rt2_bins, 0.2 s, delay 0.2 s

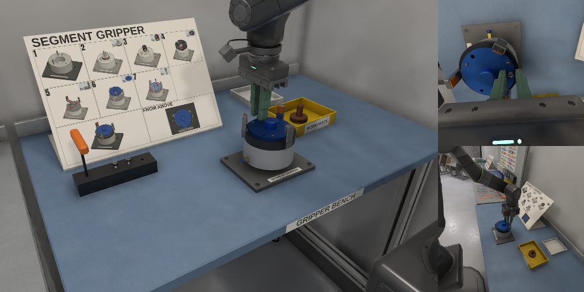R 514 107 120, 0 0 -100, 100 0 0, 16. Base. Camera -38 579 459, 72 -48 -51, -55 -84 1

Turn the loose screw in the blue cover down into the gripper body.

0 128 128 128 128 128 209 219 128 128 128
